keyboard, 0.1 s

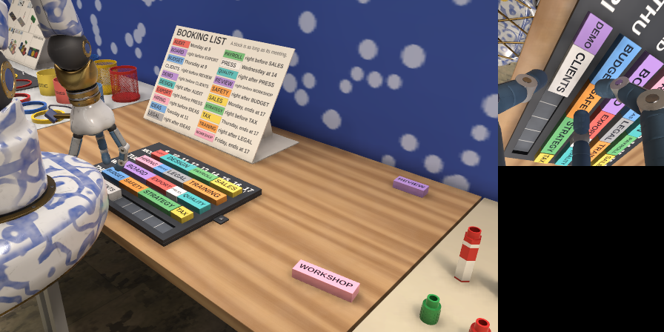R -298 438 894, 12 99 12, 67 -16 73, 47, tips 0 -45 146, 21 12 146, -21 13 147. Base. Camera 514, 0 44 90, 100 -1 0

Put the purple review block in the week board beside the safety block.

> x1 B 9 -1 0.0
